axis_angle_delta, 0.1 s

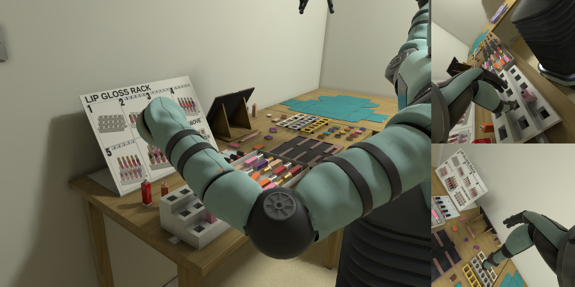R 377 -415 484, 1 0 -100, 100 0 1, 81, tips 13 -10 103, 18 89 104, 3 89 105. L 502 227 112, -1 -1 -100, 24 97 -1, 31, tips 13 -18 105, 18 -61 106, 4 -61 106. Base. Camera 225 791 466, 37 -85 -37, -92 -40 0

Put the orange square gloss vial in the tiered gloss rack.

right position: 0.0 0.0 0.0
left position: 2.4 -0.8 -0.1; rotation: 0.03 -0.05 1.00 8.5; gripper: 3.1; thumb: 0.0 0.1 0.0; index: 0.0 -0.1 0.0; middle: 0.0 -0.1 0.0
